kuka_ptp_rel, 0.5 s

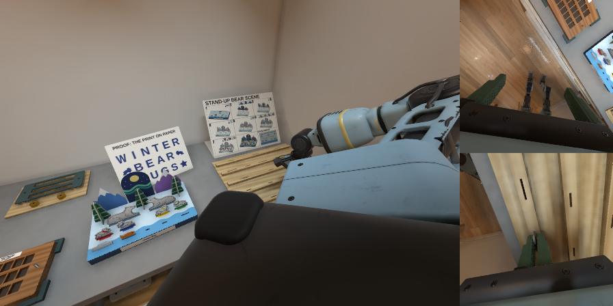R joints 77 126 -97 112 97 -53 -69, 119 -643 40, 0 0 -100, 78 -63 0, 6. L joints 119 25 -70 87 -82 115 -115, 493 125 331, 0 0 -100, 0 -100 0, 110. Torso joints 465. Base. Head -63 34. Camera 115 -79 541, 37 -74 -56, -89 -45 0

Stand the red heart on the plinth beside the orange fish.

R: PTP_REL {A1 1.07, A2 1.54, A3 1.97, A4 1.07, A5 0.29, A6 -3.01, A7 0.00}
R: GRIP(0.0)
L: PTP_REL {A1 -0.11, A2 0.04, A3 -0.04, A4 0.02, A5 -0.03, A6 -0.06, A7 -0.05}
